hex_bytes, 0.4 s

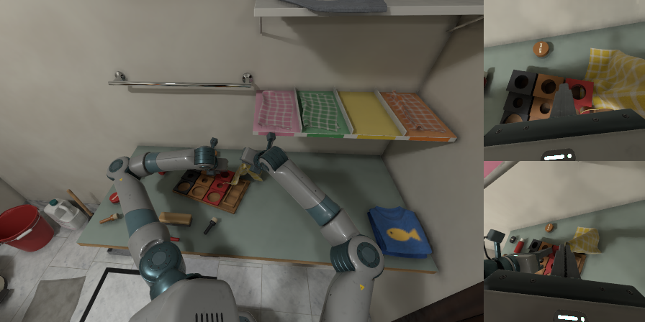R -1 656 659, -33 67 67, 85 51 -9, 2. L -134 772 712, 5 85 52, 100 -1 -9, 0. Base. Camera 834, -2 71 71, 100 3 0

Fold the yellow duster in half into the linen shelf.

8447EA7B6800800800FD6800800800800800800FFF800800800
